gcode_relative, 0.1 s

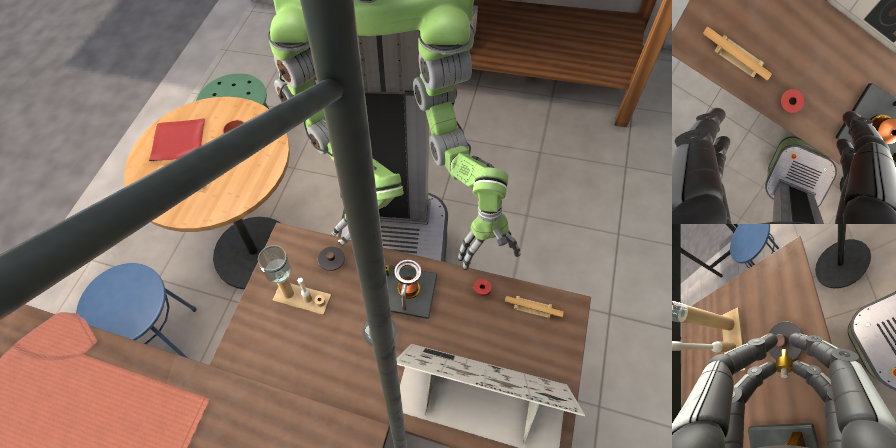R 388 -75 845, 18 -58 -80, -85 31 -42, 12, tips 19 -14 147, 18 14 147, -18 16 147, -18 -16 147. L 434 357 881, 25 8 -97, 39 -92 2, 126, tips 18 74 147, 18 -74 147, -18 -74 147, -18 74 147. Base. Camera 1244 255 2273, -52 -21 -83, -18 98 -13

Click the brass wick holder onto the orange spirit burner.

T1 G91 G1 X-0.5 Y9.2 Z1.3 A2.8 B-1.9 C-2.2 S12.0
